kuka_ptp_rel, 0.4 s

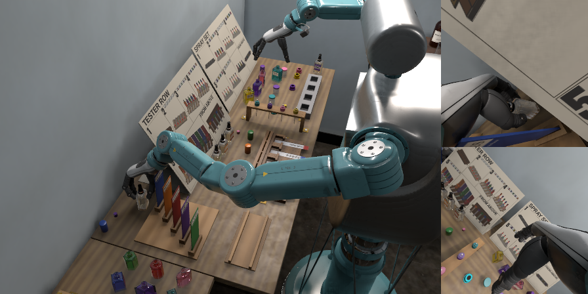R joints 78 88 -66 116 79 -59 21, 464 -403 238, 0 0 -100, 99 17 0, 96, tips 15 -12 123, 21 106 124, 4 106 125. L joints 73 13 -70 47 25 -67 49, 689 225 57, -5 25 -97, -97 -23 0, 28, tips 16 -24 124, 24 -67 126, 6 -67 125. Torso joints 294. Base. Camera 148 934 1030, 27 -69 -67, -93 -36 0

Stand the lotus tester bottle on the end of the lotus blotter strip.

L: GRIP(8.2)
L: SET_thumb({thumb_x -0.4, thumb_y -3.4, thumb_z -0.8})
L: SET_index({index_x 0.0, index_y 3.6, index_z 0.0})
L: SET_middle({middle_x 0.0, middle_y 3.0, middle_z 0.0})
